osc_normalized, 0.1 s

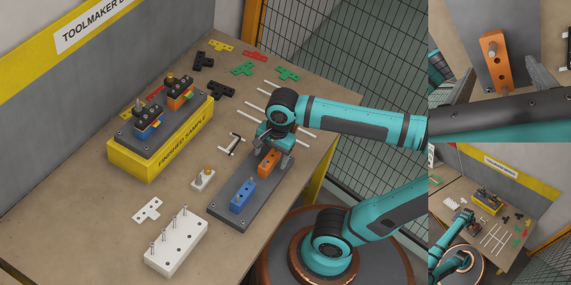R 327 23 70, 0 0 -100, 99 -15 0, 80. Camera 147 1043 1292, 22 -62 -76, -91 -41 7

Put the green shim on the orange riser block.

[0.007, 0.002, 0.113, 0.000, 0.000, 0.000, -0.46]
